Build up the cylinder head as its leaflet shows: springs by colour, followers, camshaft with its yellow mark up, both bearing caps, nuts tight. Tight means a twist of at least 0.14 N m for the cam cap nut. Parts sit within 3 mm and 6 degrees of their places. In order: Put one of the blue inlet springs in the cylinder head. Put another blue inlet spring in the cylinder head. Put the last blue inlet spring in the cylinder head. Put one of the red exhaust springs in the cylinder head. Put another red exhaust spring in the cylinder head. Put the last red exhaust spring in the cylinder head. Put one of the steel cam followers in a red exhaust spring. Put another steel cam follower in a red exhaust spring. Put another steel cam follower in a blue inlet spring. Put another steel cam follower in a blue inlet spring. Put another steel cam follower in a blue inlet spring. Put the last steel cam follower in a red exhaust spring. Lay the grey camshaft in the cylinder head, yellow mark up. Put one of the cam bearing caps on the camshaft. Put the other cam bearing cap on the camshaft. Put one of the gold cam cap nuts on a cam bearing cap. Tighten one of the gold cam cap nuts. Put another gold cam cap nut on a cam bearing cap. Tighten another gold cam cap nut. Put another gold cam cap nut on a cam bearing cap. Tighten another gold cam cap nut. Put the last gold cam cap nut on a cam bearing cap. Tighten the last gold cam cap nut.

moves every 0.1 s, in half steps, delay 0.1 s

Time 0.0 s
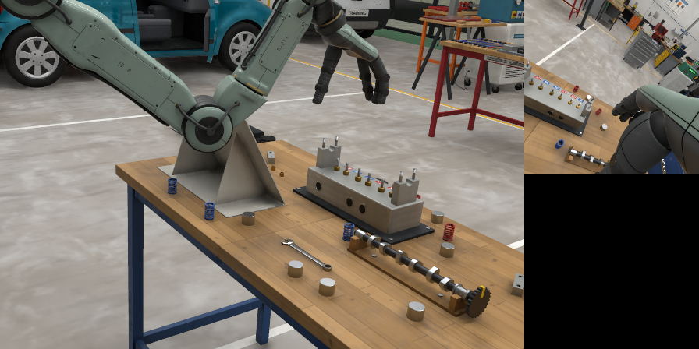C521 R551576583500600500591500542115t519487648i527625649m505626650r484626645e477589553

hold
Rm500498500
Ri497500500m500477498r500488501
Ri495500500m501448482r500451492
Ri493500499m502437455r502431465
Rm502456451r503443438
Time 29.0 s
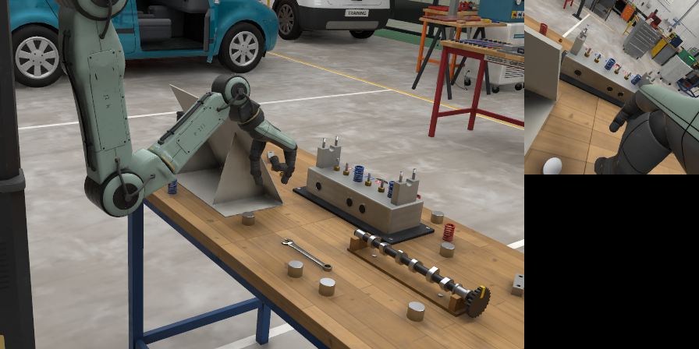C521 R514638610501600501595499531029t519523649i519590650m508553590r487548579e432626550

R408532489499522502500
R408530501499520502500
R409528517499516502500
R415524536
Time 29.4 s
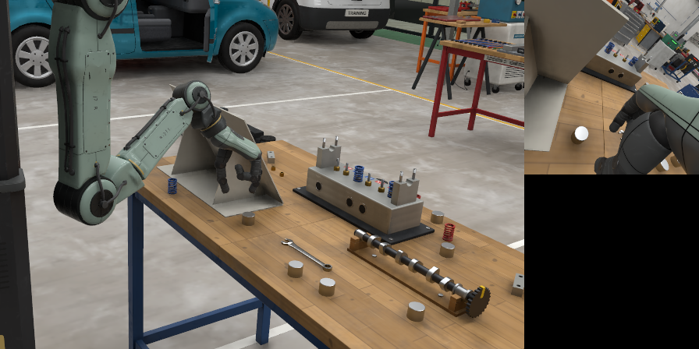C521 R494644609501600500599499515029t519523649i519590650m508553590r487548579e420626538

R422520553499502504500
R430516566
R438514573
R440512579
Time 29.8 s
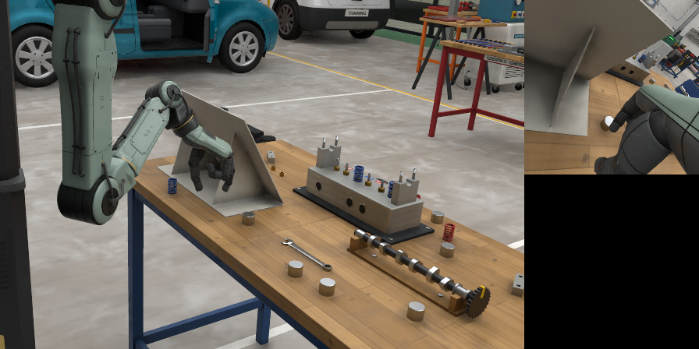C521 R477648621501600500599499512029t519523649i519590650m508553590r487548579e422626538

R437508582501500503500
R441504583
R447502583
R447502583
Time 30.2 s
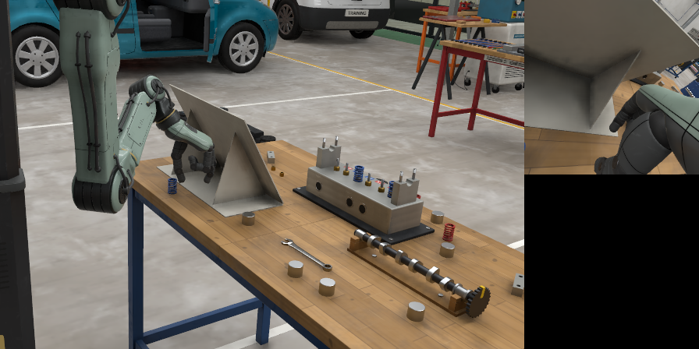C521 R464650639501600500599499512029t519523649i519590650m508553590r487548579e425626551

R445502582
R449504573
R453510562
R464518547
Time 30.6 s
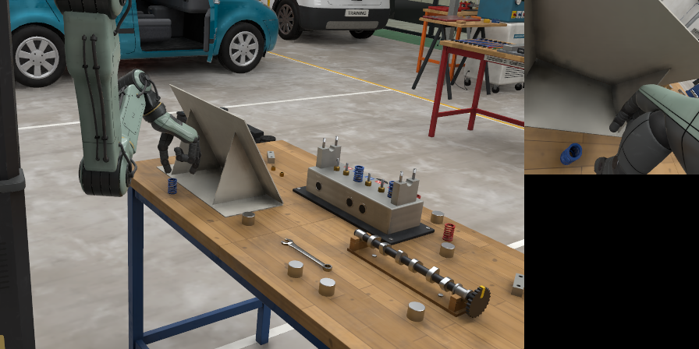C521 R453651656500600500599500512029t519523649i519590650m508553590r487548579e424624566

R478528532
R491538518
R497544509
R499540502
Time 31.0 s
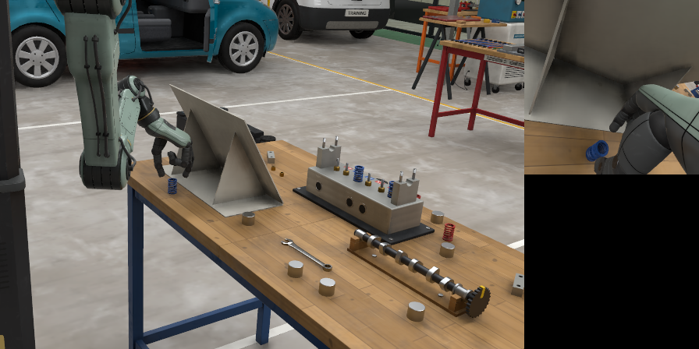C521 R449658662500600500599500512029t519523649i519590650m508553590r487548579e422622572

R502532501
R502520501
hold
hold
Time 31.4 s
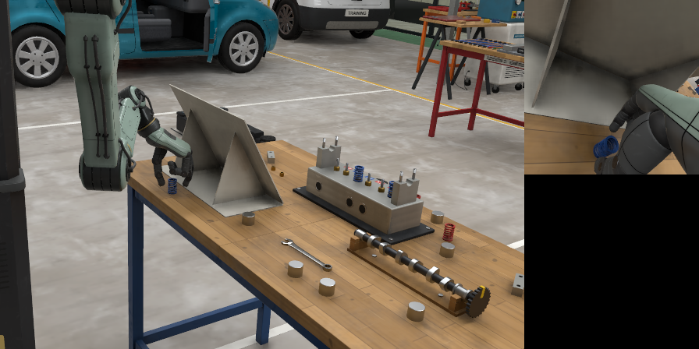C521 R449664663500600500599500512029t519523649i519590650m508553590r487548579e422623571

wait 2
R499498496t500502500i500496500
R498498493t500505500i500494500
Ri501494500
Rt500504500i501493500
